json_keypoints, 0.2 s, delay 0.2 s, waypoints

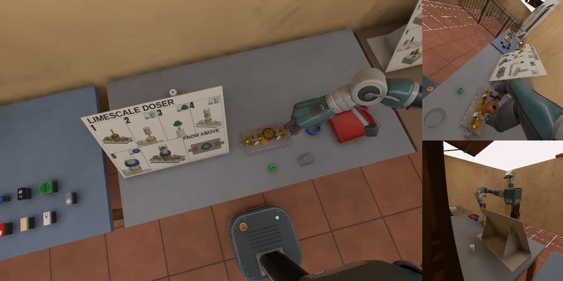R 475 -70 175, 0 0 -100, -1 100 0, 23, tips 15 27 124, 24 64 125, 6 66 125, -10 43 56, -22 42 51. Base. Camera 324 248 832, 27 -5 -96, -24 -97 -1
{"arm": {"points": [474.7, -70.3, 294.6, 475.3, -91.2, 174.6, 475.0, -48.5, 174.7], "thumb": [14.7, 27.3, 124.4], "index": [24.2, 63.9, 125.2], "middle": [6.3, 66.0, 125.0], "ring": [-10.0, 43.2, 55.9], "little": [-21.9, 41.8, 51.2]}, "base": [0.0, 0.0, 0.000]}

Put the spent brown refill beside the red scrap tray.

{"arm": {"points": [454.3, -108.5, 287.2, 454.4, -122.5, 167.2, 454.1, -94.1, 167.2], "thumb": [15.1, 38.0, 122.1], "index": [22.9, 59.0, 123.6], "middle": [6.1, 60.0, 123.0], "ring": [-10.2, 42.8, 55.5], "little": [-21.4, 41.1, 51.4]}, "base": [0.2, -0.5, 0.001]}
